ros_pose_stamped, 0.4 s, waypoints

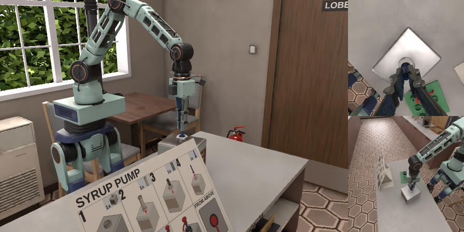R 540 74 216, 0 0 -100, 94 -34 0, 11. Camera 1215 -774 598, -62 73 -30, 77 64 -1
pose: {position: {x: 0.5397, y: 0.0744, z: 0.2156}, orientation: {x: -0.819, y: -0.574, z: -0.002, w: 0.000}}
gripper: {position: 0.0108}

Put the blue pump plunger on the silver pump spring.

pose: {position: {x: 0.5398, y: 0.0744, z: 0.2145}, orientation: {x: -0.819, y: -0.574, z: -0.002, w: 0.000}}
gripper: {position: 0.0280}
